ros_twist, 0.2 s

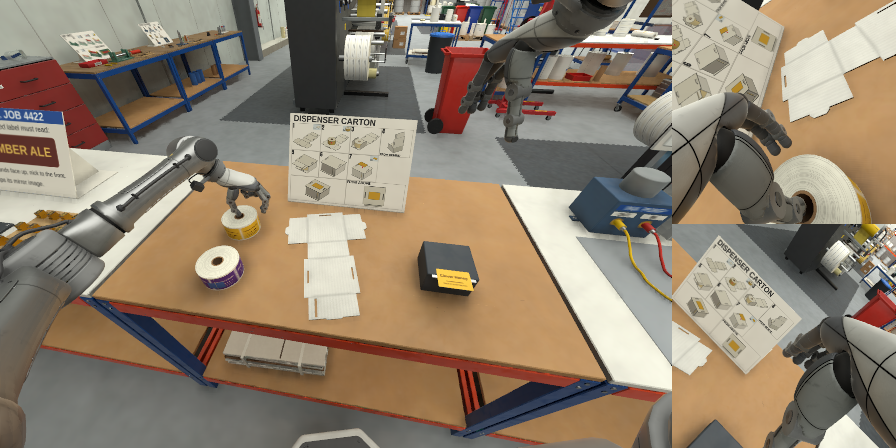R 527 -299 1272, 0 0 -100, 100 0 0, 104, tips 9 -10 133, 25 112 135, 7 113 135, -11 113 131. L 744 200 927, 0 3 -100, -30 95 3, 57, tips 12 -13 133, 25 -86 136, 7 -86 135, -11 -43 71. Base. Camera 132 -10 1428, 72 -7 -69, -9 -100 0

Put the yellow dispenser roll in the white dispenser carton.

right_twist: {linear: {x: 0.000, y: 0.000, z: 0.000}, angular: {x: 0.00, y: 0.00, z: 0.00}}
right_gripper: {position: 0.104}
right_thumb: {thumb_x: 0.000, thumb_y: 0.000, thumb_z: 0.000}
right_index: {index_x: 0.000, index_y: 0.000, index_z: 0.000}
right_middle: {middle_x: 0.000, middle_y: 0.000, middle_z: 0.000}
right_ring: {ring_x: 0.000, ring_y: 0.000, ring_z: 0.000}
left_twist: {linear: {x: 0.000, y: 0.000, z: 0.000}, angular: {x: 0.00, y: 0.00, z: 0.00}}
left_gripper: {position: 0.042}
left_thumb: {thumb_x: 0.004, thumb_y: -0.018, thumb_z: 0.000}
left_index: {index_x: 0.000, index_y: 0.000, index_z: 0.000}
left_middle: {middle_x: 0.000, middle_y: 0.000, middle_z: 0.000}
left_ring: {ring_x: 0.000, ring_y: 0.000, ring_z: 0.000}
cmd_vel: {linear: {x: 0.000, y: 0.000}, angular: {z: 0.00}}
